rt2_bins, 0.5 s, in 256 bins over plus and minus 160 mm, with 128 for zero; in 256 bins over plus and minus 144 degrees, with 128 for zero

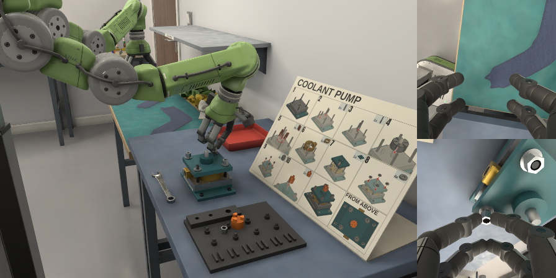R 499 0 97, -27 25 -93, -68 -73 0, 7, tips 18 -12 145, 18 12 145, -18 5 143, -18 -6 143. L 296 561 170, 0 0 -100, 92 39 0, 55, tips 19 35 146, 18 -36 146, -18 -35 147, -18 35 146. Base. Camera 369 -899 481, 13 92 -38, 99 -14 -1

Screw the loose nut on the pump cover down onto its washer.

0 139 131 128 128 128 76 255 128 128 128 128 129 129 128 128 128 128 128 129 128 128 128 128 128 128 144 128 128 128 128 128 128 128 128 128 128 128 128 128 128 128
